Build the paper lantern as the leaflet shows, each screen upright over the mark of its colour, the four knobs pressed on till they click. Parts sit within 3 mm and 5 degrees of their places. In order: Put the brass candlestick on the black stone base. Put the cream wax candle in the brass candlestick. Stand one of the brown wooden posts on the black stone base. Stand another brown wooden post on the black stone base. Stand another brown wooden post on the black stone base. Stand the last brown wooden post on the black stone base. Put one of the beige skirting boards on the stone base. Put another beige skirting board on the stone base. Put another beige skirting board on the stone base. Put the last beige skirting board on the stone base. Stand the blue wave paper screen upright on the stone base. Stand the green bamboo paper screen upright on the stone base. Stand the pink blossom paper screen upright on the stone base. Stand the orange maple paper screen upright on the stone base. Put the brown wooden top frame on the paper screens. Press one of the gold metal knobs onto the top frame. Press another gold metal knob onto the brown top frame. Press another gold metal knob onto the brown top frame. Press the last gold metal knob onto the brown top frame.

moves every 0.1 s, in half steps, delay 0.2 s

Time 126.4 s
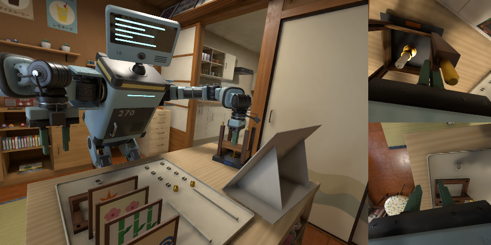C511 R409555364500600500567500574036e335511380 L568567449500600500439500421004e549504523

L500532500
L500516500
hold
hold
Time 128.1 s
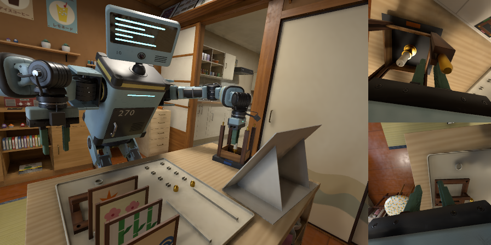C511 R409555364500600500567500574036e335511380 L568559448500600499439500421020e549502524

L500398500e487454490
L500420500e488464493
L500444500
L500470500
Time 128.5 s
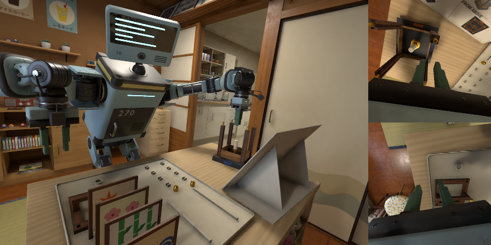C511 R409555364500600500567500574036e335511380 L568536449500600499439500421020e547491523

hold
hold
hold
R500494500 L500496500e504512498
R500482500e500488500 L498480499e509526494
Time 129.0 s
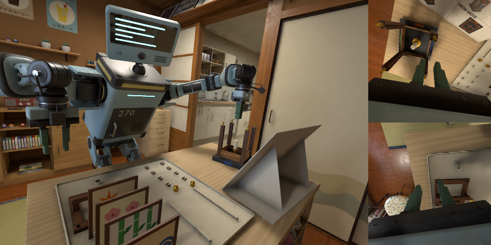C511 R409555364500600500567500574036e335511380 L568531449500600500439500421020e546488522

R501466498e500478500 L500462500e506526490
R500452500498500499500e502472501 L502450501498498499500e503516483
R500456500e502474501 L502458501e499504486
R500470500e502478501 L500472500e498496487
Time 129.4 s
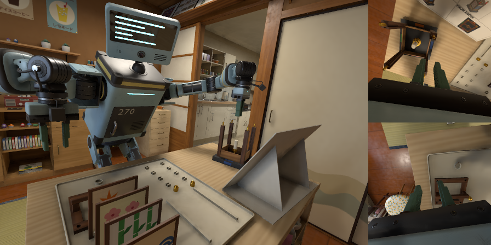C511 R409550364500600500567500574036e335509380 L568526449500600499439499421020e547492521

R500478500e502480501 L500476500e495494490
R501478498e502482501 L500478500e494494491
R500478500e502484501 L500478500e495490492
R500478500e502486501 L500478500e494490491
